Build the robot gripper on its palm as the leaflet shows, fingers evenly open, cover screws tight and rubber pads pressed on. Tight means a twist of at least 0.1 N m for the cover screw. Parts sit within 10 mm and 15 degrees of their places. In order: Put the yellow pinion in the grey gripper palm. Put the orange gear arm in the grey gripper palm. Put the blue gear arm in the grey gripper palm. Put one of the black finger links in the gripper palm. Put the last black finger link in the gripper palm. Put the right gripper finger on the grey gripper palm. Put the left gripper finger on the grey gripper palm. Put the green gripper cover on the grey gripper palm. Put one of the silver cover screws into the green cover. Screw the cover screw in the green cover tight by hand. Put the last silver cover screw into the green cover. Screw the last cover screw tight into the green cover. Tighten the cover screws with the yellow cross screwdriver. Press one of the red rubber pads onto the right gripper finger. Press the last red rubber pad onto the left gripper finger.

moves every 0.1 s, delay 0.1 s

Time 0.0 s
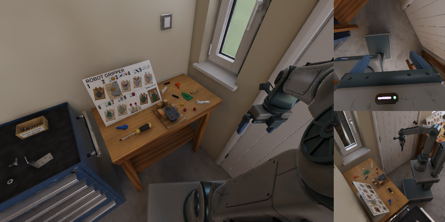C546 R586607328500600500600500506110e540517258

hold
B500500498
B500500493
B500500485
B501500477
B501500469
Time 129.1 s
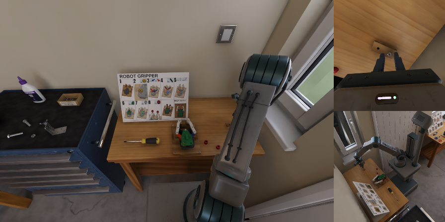C546 R607662381500600500584500554025e564545329

R499503500
R500501500
R500500500500500500475
R500500500
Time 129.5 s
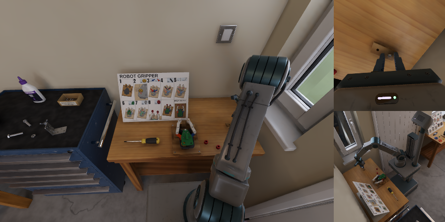C546 R607664381500600500584500554025e564546330

hold
hold
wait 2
R500495500
R500488500500499500500
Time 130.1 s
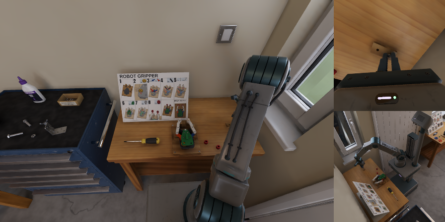C546 R607664381500600500584500554009e564546330

R497475497500495500500
R493464493500489500500
R483466486500477500500
R472476480500465500500
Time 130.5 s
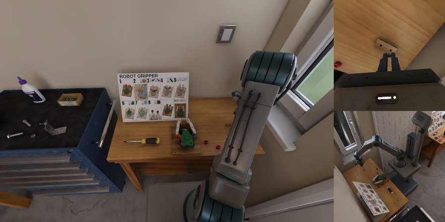C546 R606654379500600500579500561009e562540325

R461488475500457500500
R452496472499453500500
R447500471499452500500
R445501471499451500500
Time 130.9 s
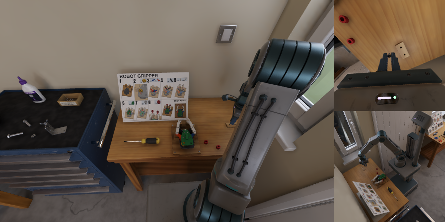C546 R590648369501600500529500596009e556530311

R443500471500451501500
R441500471500452501500
R440500471500452500500
R439500471499452500500
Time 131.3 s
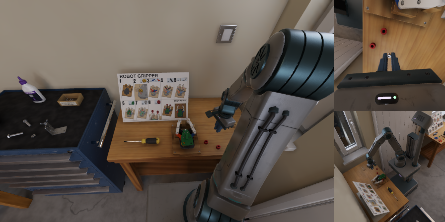C546 R565648356500600501458500591009e549523299

R441500472499453500500
R445501474499456501500
R457501480500465501500
R471500486500476501500
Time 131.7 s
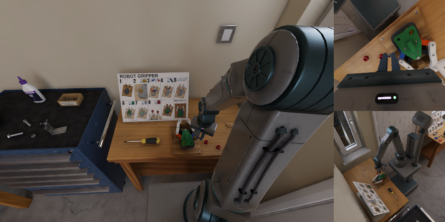C546 R539648344501600500409501541009e541519289

R485500493500488501500
R495500498499496500500
hold
hold
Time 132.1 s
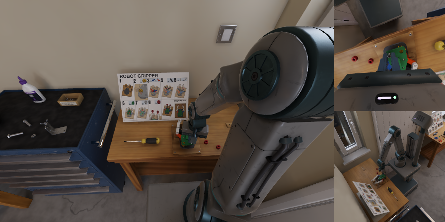C546 R531648340500600500402500519009e538519286

hold
hold
R499501501
hold
R500501501
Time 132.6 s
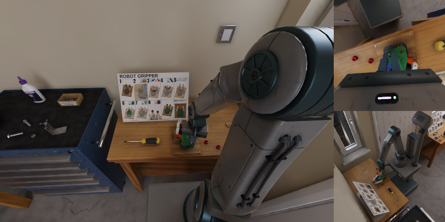C546 R531648340500600500402500519009e539519287

R500502500
hold
R500502500
R500502500
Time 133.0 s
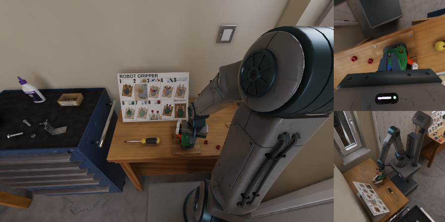C546 R531649340500600500402500519009e539519287

R500502500
R500502500
R500502500
R500502500
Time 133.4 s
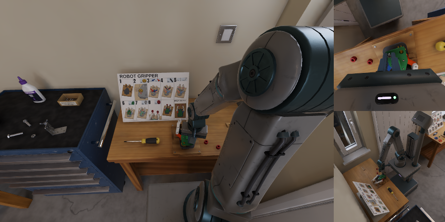C546 R531650340500600500402500519009e539519289

R500502500
R500503500
R500500500
hold
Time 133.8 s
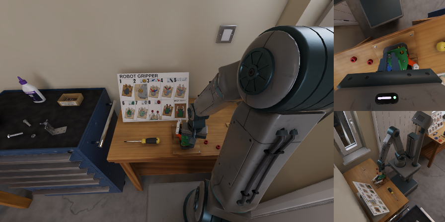C546 R531650340501600500402501519009e539519289

hold
hold
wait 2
R499500500501525501500
R499500500501550501500
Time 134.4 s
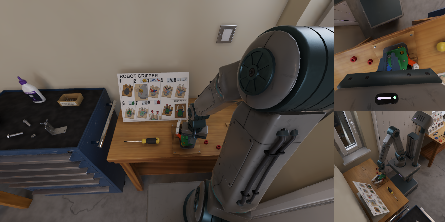C546 R531650340500600500403500523009e539519289

R499500500500559500500
R499500500500559500500
R499500500500559501500
R499500500500560501500
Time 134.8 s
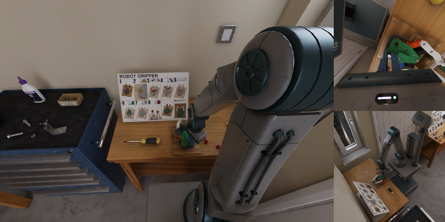C546 R531650340500600500455500590009e538519289

R499500500500560500500
R499500500500560500500
R499500500500560501500
R499500500500559501500
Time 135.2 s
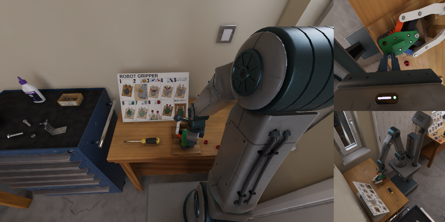C546 R531650340500600500543500590009e536519289

R499500501500559500500
R499500501500560500500
R499500501501560501500
R499500501501560501500
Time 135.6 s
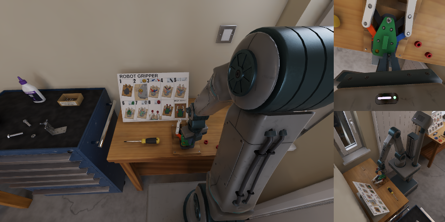C546 R531650340500600500597500523009e535519289

R499500501500559500500
R499500501500559500500
R499500501500560501500
R499500501501560501500
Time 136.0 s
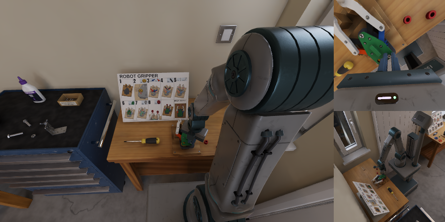C546 R531650340500600500579499438009e534519289

R499500501501560500500
R499500500500559500500
R499500500500559501500
R499500500500560501500
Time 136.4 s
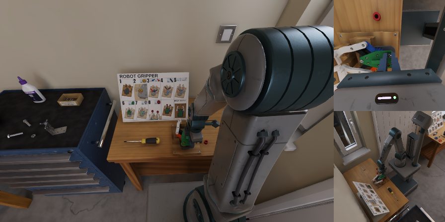C546 R531650340500600500501500400009e532519289

R499500500500560500500
R499500500500555500500
R499500500500534500500
R499500500500513500500
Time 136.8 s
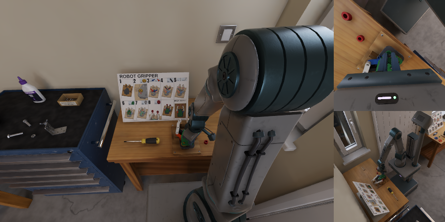C546 R531650340500600500427500432009e531519289

hold
hold
R499500500500499500510
R499500500500499500505
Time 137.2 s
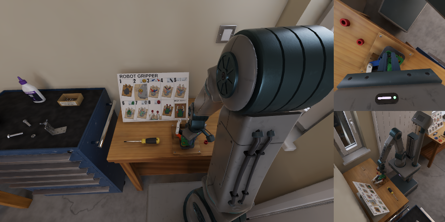C546 R531650340500600500423500436012e531519289

R499500500500495500500
R500500500500474500500
R500500500500452500500
R501500500500443500500
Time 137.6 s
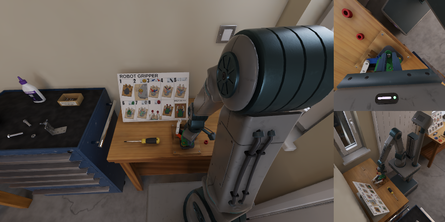C546 R531650340501600500443500418014e531519289

R501500500500441500500
R500500500500440501500
R500500500500440500500
R500500500500441500500
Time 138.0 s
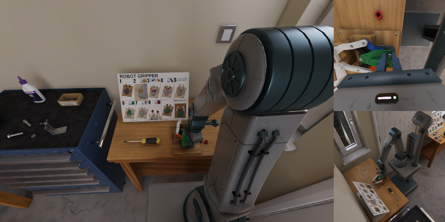C546 R531650340500600500528500404014e533519289

R500500500500441500500
R500500500500440500500
R500500500500440500500
R500500500500440500500
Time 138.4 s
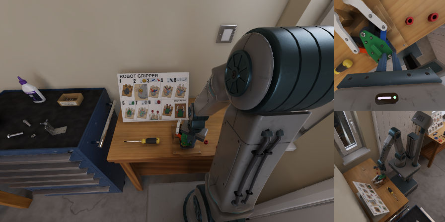C546 R531650340500600500593500462014e534519289

R501500500500441500500
R501500500500441499500
R500500500500440499500
R500500500500440500500
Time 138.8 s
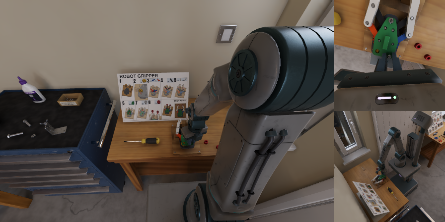C546 R531650340500600500587500549014e535519289

R500500500500441500500
R500500500500441500500
R500500500500440500500
R500499500500440500500
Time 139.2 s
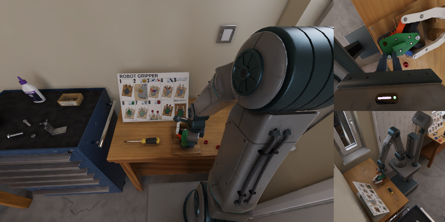C546 R531650340500600500516500599014e537519289

R500499500500440499500
R500500500500441499500
R500501500500441500500
R500500500500440500500
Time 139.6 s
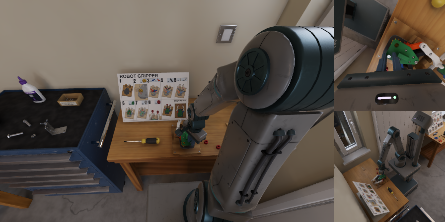C546 R531650340500600500433500574014e538519289

R500500500500444500500
R500500500500465500500
hold
hold
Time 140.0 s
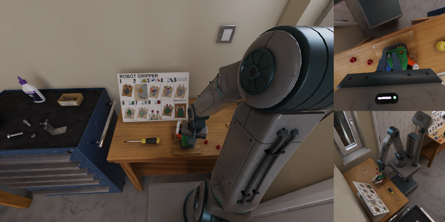C546 R531650340500600500402500519014e539519289

hold
R501500500500500500486
hold
R499500500
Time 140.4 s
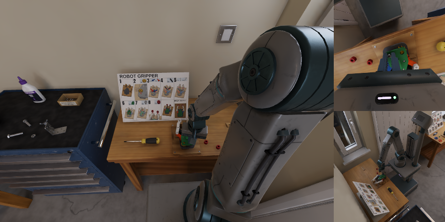C546 R531650340500600500402500519009e539519289

hold
R499500500500514500500
R499500500500537500500
R499500500500554500500
R499500500500560501500
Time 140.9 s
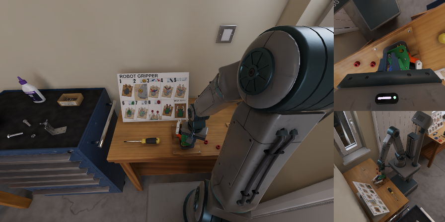C546 R531650340500600500410500543009e539519289

R499500500500560501500
R499500500500560500500
R499500500500560500500
R499500500501560500500
